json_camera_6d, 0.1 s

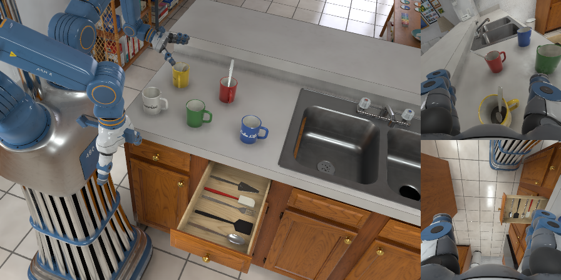R -226 39 908, -7 70 71, 34 -65 68, 115, tips 0 -72 116, 15 70 117, -15 70 117. L -140 -392 1623, 89 46 8, -37 81 -46, 115, tips 0 72 116, 15 -70 118, -15 -71 117. Camera 1975, 7 -70 -71
{"right": {"position": [-0.226, 0.039, 0.908], "rotation": [-0.939, -0.288, 0.187, 0.336, -0.654, 0.678], "gripper": 0.115, "thumb": [0.000, -0.072, 0.116], "index": [0.015, 0.070, 0.117], "middle": [-0.015, 0.070, 0.117]}, "left": {"position": [-0.140, -0.392, 1.623], "rotation": [0.274, -0.377, -0.885, -0.373, 0.807, -0.459], "gripper": 0.115, "thumb": [0.000, 0.072, 0.116], "index": [0.015, -0.070, 0.118], "middle": [-0.015, -0.071, 0.117]}}

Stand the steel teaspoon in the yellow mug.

{"right": {"position": [-0.225, 0.039, 0.908], "rotation": [-0.939, -0.288, 0.188, 0.336, -0.654, 0.677], "gripper": 0.115, "thumb": [0.000, -0.072, 0.116], "index": [0.015, 0.070, 0.117], "middle": [-0.015, 0.070, 0.117]}, "left": {"position": [-0.145, -0.405, 1.609], "rotation": [0.272, -0.378, -0.885, -0.374, 0.806, -0.459], "gripper": 0.115, "thumb": [0.000, 0.071, 0.115], "index": [0.015, -0.071, 0.118], "middle": [-0.015, -0.071, 0.118]}}
